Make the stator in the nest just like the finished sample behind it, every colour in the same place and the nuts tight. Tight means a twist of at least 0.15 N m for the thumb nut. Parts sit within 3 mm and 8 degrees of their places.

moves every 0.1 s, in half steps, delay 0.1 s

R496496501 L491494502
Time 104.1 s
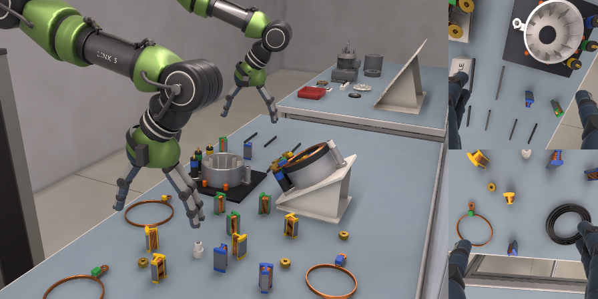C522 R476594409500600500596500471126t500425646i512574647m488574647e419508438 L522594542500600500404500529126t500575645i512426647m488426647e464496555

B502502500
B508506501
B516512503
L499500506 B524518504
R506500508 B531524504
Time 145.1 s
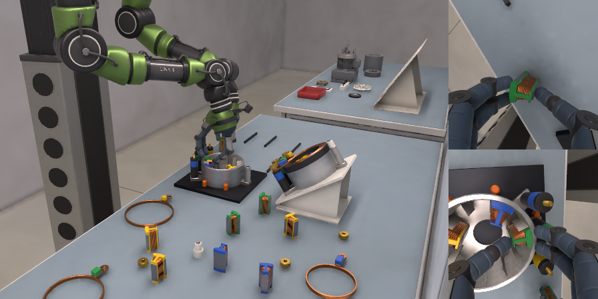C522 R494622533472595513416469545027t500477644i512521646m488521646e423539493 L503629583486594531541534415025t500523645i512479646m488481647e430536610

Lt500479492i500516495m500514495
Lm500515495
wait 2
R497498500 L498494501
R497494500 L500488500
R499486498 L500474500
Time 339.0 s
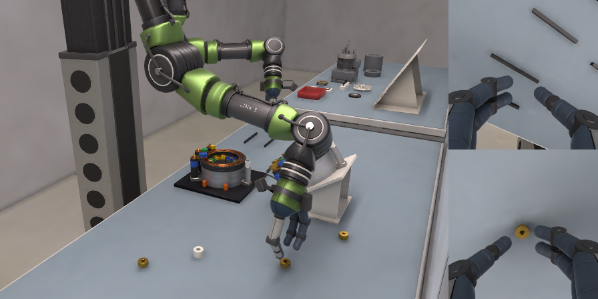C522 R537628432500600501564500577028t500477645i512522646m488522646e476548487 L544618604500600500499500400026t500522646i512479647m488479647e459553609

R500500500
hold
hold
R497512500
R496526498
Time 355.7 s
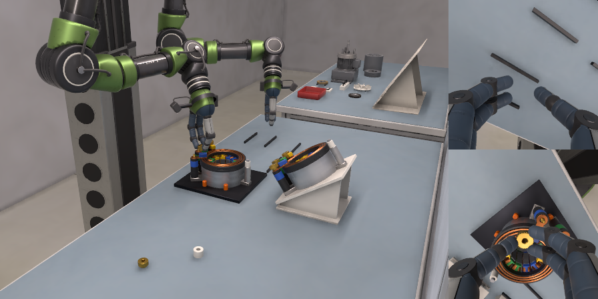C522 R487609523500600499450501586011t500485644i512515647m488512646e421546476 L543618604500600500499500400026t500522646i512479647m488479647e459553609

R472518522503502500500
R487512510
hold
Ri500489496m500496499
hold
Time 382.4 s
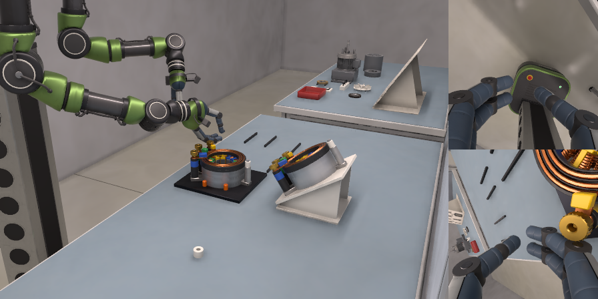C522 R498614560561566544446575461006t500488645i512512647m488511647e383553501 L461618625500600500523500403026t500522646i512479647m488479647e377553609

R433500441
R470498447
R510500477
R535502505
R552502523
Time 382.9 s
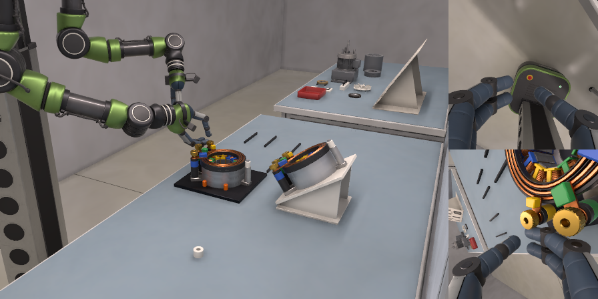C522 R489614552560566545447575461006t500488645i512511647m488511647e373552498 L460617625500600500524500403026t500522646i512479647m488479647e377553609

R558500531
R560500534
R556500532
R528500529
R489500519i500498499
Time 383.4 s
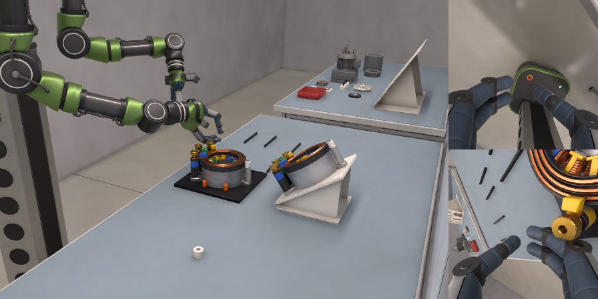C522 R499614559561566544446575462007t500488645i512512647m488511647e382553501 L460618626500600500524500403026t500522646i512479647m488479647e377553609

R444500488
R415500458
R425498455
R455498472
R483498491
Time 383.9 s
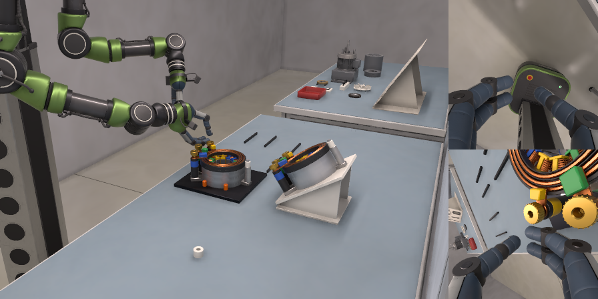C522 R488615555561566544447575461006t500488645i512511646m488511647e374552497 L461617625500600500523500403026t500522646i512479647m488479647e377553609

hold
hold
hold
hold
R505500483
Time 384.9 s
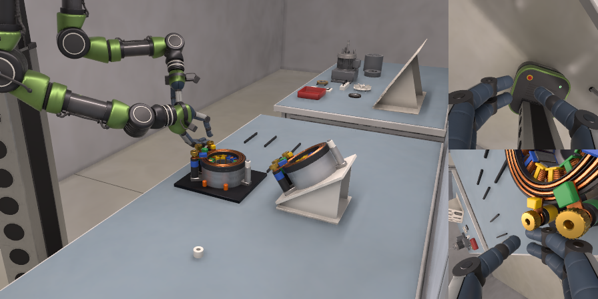C522 R491615553561566545447575462006t500488645i512512646m488511647e373552499 L460617626500600500524500403026t500522646i512479647m488479647e377553609

R562500533
R558500531
R528500529i500496499
R489500519
R445500485i500495499
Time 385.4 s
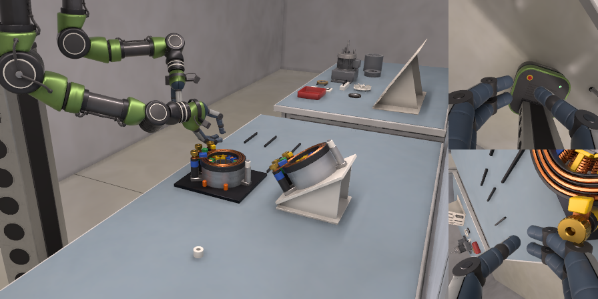C522 R499615560561566543446575463007t500488645i512513647m488511647e383553501 L460618626500600500523500403026t500522646i512479647m488479647e377553609

R417500454i500497499
R431500440i500500499
R468498447i500501500
R510500477
R535502505
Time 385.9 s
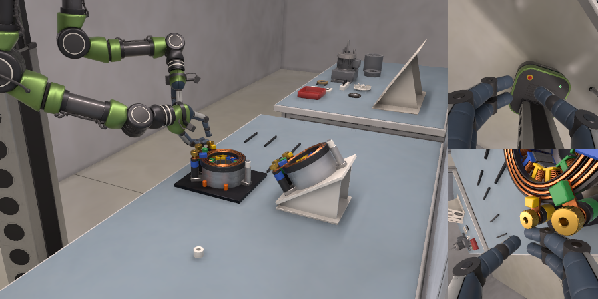C522 R489615552561565545447576462005t500488645i512510646m488511647e373552498 L460617625500600500524500403026t500522646i512479647m488479647e377553609

R553500522i500502501
R561500528
R561500531
R558500531
R528502529
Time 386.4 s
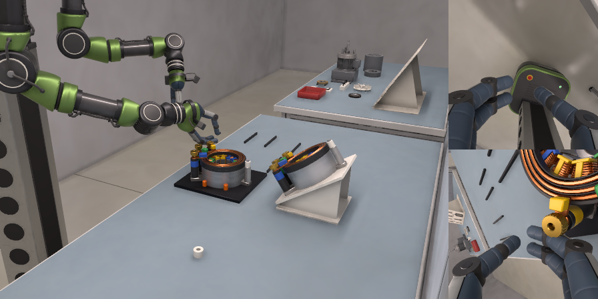C522 R497615558561566544446575463007t500488645i512513647m488511647e380553500 L460618626500600500524500403026t500522646i512479647m488479647e377553609

R491502517i500497499
R446500487
R418500455
R433500438
R472498443
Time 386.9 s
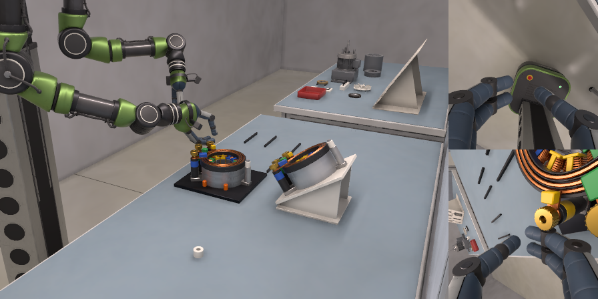C522 R491615555561566544446575462006t500488645i512511647m488511647e377552498 L461618625500600500523500403026t500522646i512479647m488479647e378553609

R513500474
R538502503
R553500519i500501500
R564500526
R566500529i500499500
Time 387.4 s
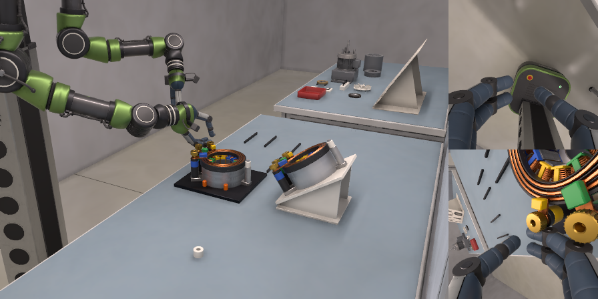C522 R492615554561566545446575462007t500488645i512513647m488511647e375552499 L460617626500600500524499403026t500522646i512479647m488479647e377553609

R563500531i500497500
R536504533i500495500
R496502524i500493499
R448500490i500493499
R416500459i500495499
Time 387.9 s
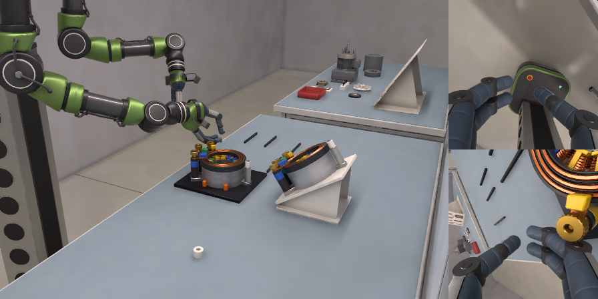C522 R498615560561566543446575462006t500488645i512511647m488511647e383553501 L461618625500600500523500403026t500522646i512479647m488479647e377553609

R424498456i500500499
R452496472i500502500
hold
hold
hold
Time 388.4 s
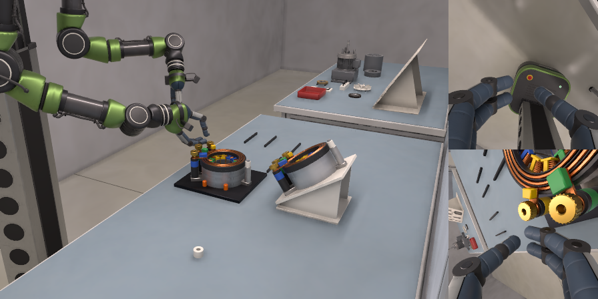C522 R487615554561566544447575462006t500488645i512510646m488511647e372551497 L460617625500600500523500403026t500522646i512479647m488479647e377553609

hold
hold
hold
R497496500
R497490500
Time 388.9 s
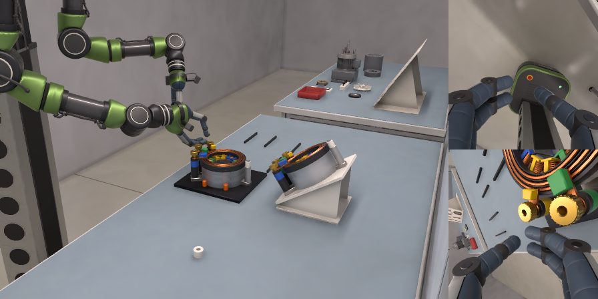C522 R487615554561566544447575462006t500488645i512511646m488511647e372551497 L461618625500600500523500403026t500522646i512479647m488479647e377553609

R498486501500498500500
R496484501502494499500
R491486502503490498500
R477496500505478496500
R463506496505466496500
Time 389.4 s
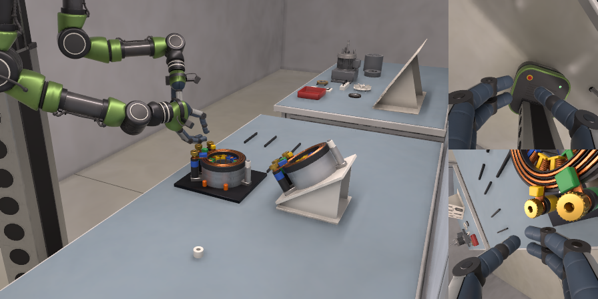C522 R487612554560565547449576460006t500488645i512511646m488511647e371551497 L461618625500600500523500403026t500522646i512479647m488479647e377553609

R451514483504456499500
R447514468501450502500
R453510453497452502500
R464506442492458503500
R479502448492468503500
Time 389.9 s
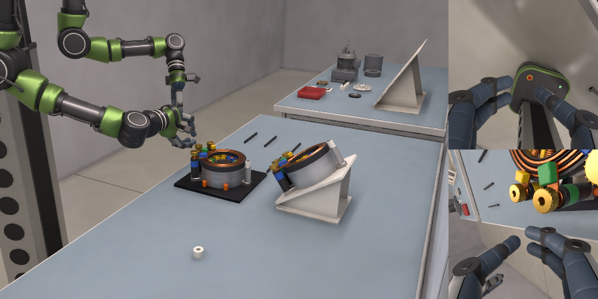C522 R478614549544563564464577448006t500488645i512511646m488511647e370551503 L461618625500600500523500403026t500522646i512479647m488479647e377553609

R489498460495478504500
R494498477497488502500
hold
hold
hold
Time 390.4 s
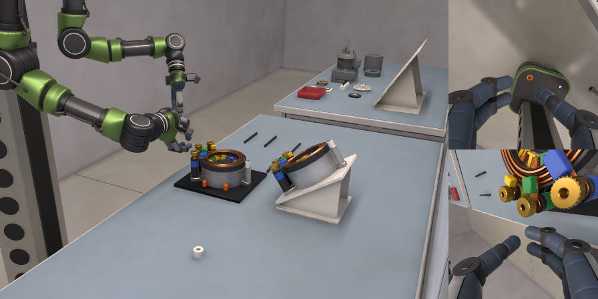C522 R475614543535566567469575442006t500488645i512511646m488511647e374552507 L461618625500600500523500403026t500522646i512479647m488479647e377553609

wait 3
R500498500
hold
R500498500
hold
hold
R516498488
R532498479
R540498496
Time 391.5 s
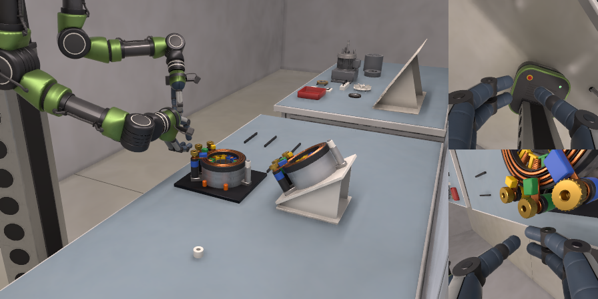C522 R476614543535566567469575442006t500488645i512511646m488511647e375552507 L461618625500600500523500403026t500522646i512479647m488479647e377553609

R536500523
R536498543
R540498550
R540498553
R537498553
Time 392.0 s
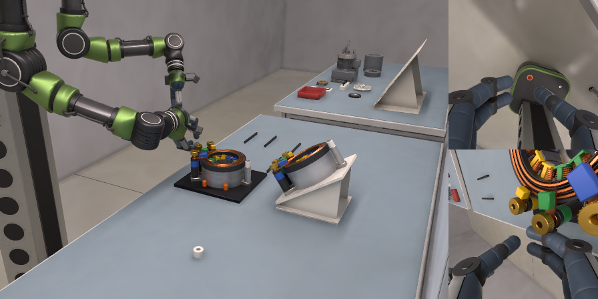C522 R482614547534566567468575442007t500488645i512513647m488511647e380553505 L460617625500600500523500403026t500522646i512479647m488479647e377553609

R512498537
R483498511i500497499
R456498461500496497500i500496499
R445500421
R467500417i500499500
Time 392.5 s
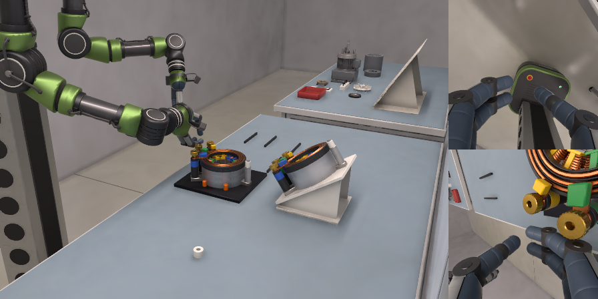C522 R483614552535566566469575442006t500488645i512511646m488511647e380553504 L461618625500600500523500403026t500522646i512479647m488479647e377553609

R497500441i500501500
R520500484
R529500520
R535498541i500502501
R540498550
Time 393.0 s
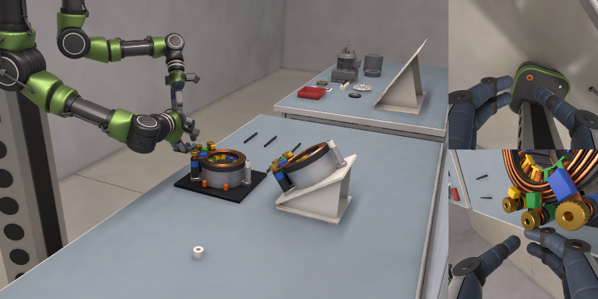C522 R480614543534566567470575442005t500488645i512510646m488511647e379553506 L460617625500600500524500403026t500522646i512479647m488479647e377553609

R541498554
R537498553
R513498536
R483498511i500498500
R457498462i500497500
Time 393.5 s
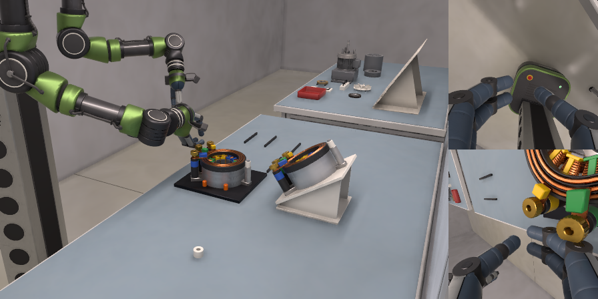C522 R485614553535566566468575442007t500488645i512513647m488511647e382553504 L460617625500600500523500403026t500522646i512479647m488479647e377553609

R446500423
R468500418i500499500
R497500441
R520500484
R529500520
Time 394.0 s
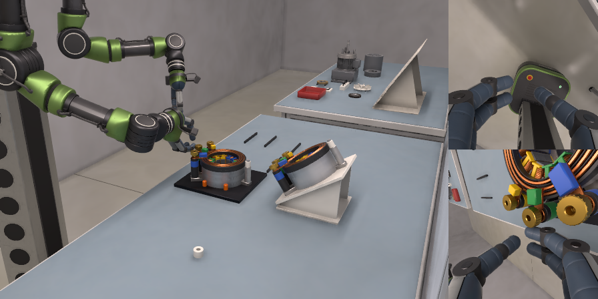C522 R479614542535566567470575442006t500488645i512510647m488511647e378553506 L460617625500600500523500403026t500522646i512479647m488479647e377553609

R535498541i500501500
R540500550i500501500
R541500554
R538498554
R513498538i500499499
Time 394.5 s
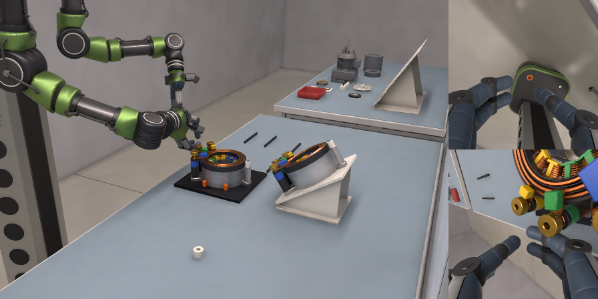C522 R483615549534566567469575442007t500488645i512512647m488511647e381553505 L460617625500600500523500403026t500522646i512479647m488479647e377553609

R483498511i500498499
R457498462
R446500423
R468500418
R497500441
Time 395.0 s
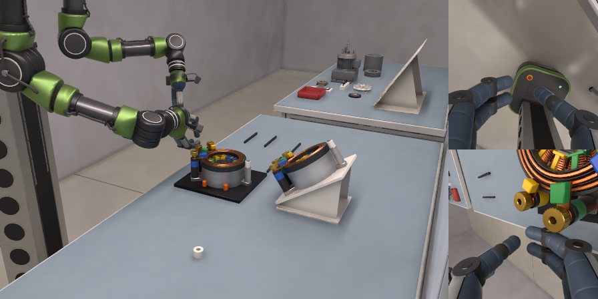C522 R480615548535566567469575442006t500488645i512511646m488511647e378553505 L461618625500600500523500403026t500522646i512479647m488479647e377553609

R520500484
R531500519
R535498541i500501501
R540498550
R541498554
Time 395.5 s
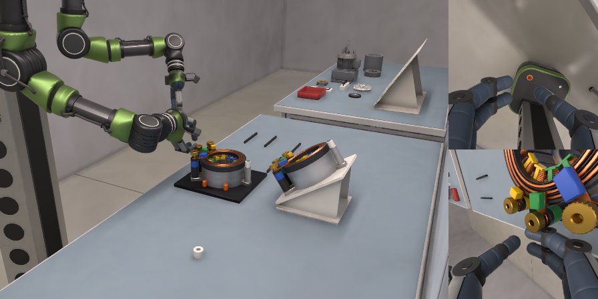C522 R481615544534566567469575442006t500488645i512511646m488511647e380553506 L460617625500600500523500403026t500522646i512479647m488479647e377553609

R537498553
R513498538i500497500
R484498512i500496499
R459498464
R445498424i500497499
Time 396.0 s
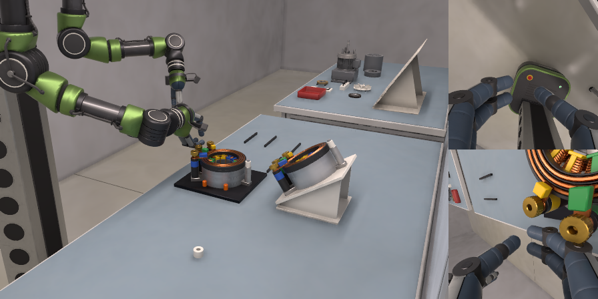C522 R484615553535566566469575442007t500488645i512512647m488511647e381553504 L461618625500600500523500403026t500522646i512479647m488479647e377553609

R453498428i500499500
Ri500501500
R488500484
hold
hold
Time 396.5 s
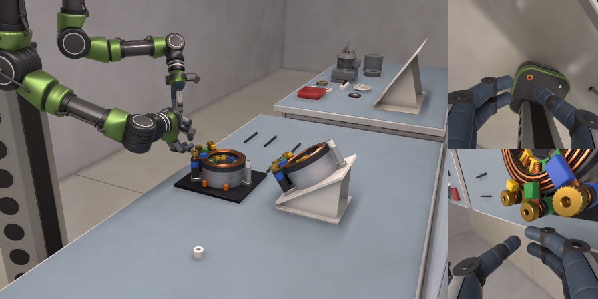C522 R477614542535566567470575442006t500488645i512511647m488511647e376552507 L460617625500600500523500403026t500522646i512479647m488479647e377553609

hold
R511500488
R525500483
R532500498
R532500523
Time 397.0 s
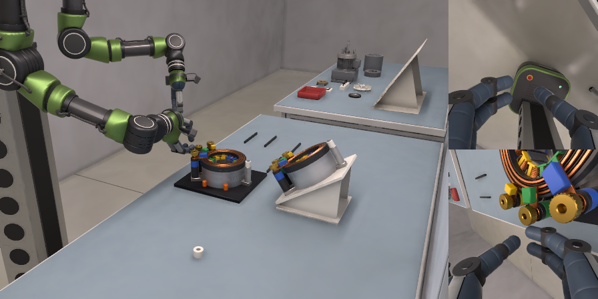C522 R478615541535566567470575441006t500488645i512511647m488511647e378553507 L461618625500600500523500403026t500522646i512479647m488479647e377553609

R536498543
R541498552
R541500554
R537500553
R514498537i500497500
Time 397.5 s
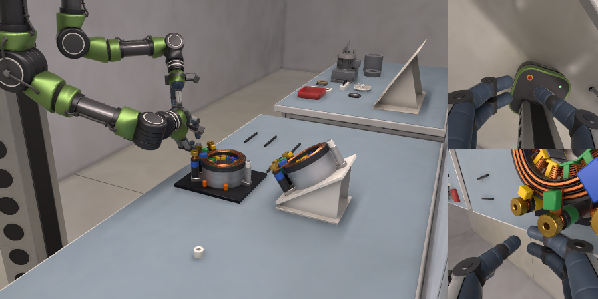C522 R483615549534566567469575442007t500488645i512513647m488511647e381553505 L460617625500600500523500403026t500522646i512479647m488479647e377553609

R483498511i500496500
R457498462
R446498423
R467498417i500500499
R497500441500500500500i500501500
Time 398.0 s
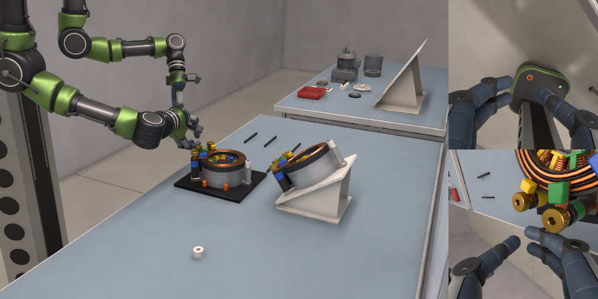C522 R480615548535566566469575442005t500488645i512510647m488511647e378553505 L461618625500600500523500403026t500522646i512479647m488479647e377553609

R520502484
R529502520
R537498540
R540498550i500503501
R541498554
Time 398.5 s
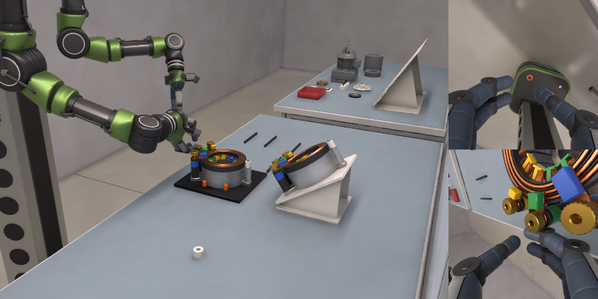C522 R481615544534566567469575442005t500488645i512510646m488511647e380553506 L460617625500600500523500403026t500522646i512479647m488479647e377553609

R538498551
R514500537
R483498511
R457498462i500498499
R446500423i500498499
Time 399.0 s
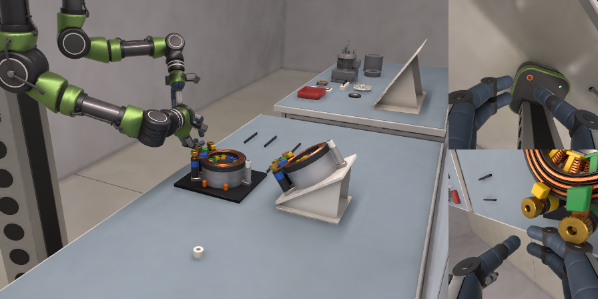C522 R484615553535566566468575442007t500488645i512513647m488511647e382553504 L461618625500600500523500403026t500522646i512479647m488479647e377553609

R470498417
R500500439i500499500
R525500483
R532500518
R541498539
